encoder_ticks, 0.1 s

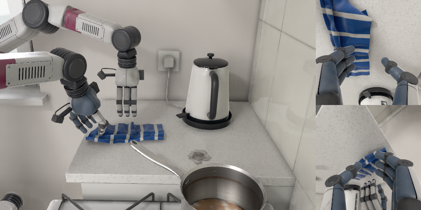R joints 137 26 66 91 122 59 90, 640 -34 990, 13 36 -92, -82 56 10, 30, tips 0 -25 145, 23 23 146, 0 23 146, -23 23 146. L joints 141 0 29 52 -24 -77 -66, 722 120 985, -1 0 -100, -2 100 1, 59, tips 0 39 145, 23 -38 146, 0 -38 146, -23 -37 146. Torso joints 120. Camera 843 -807 1416, -2 91 -41, 100 2 0
3607,2343,2798,3079,3438,2715,3073,30,0,-25,145,23,23,146,0,23,146,-23,23,146,3653,2051,2375,2634,1769,1167,1296,59,0,39,145,23,-38,146,0,-38,146,-23,-37,146,120

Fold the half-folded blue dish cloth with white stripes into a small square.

3568,2335,2829,3023,3448,2732,2948,30,0,-25,145,23,23,146,0,23,146,-23,22,146,3641,2061,2409,2629,1734,1155,1109,59,0,39,145,23,-38,146,0,-38,146,-23,-38,146,120
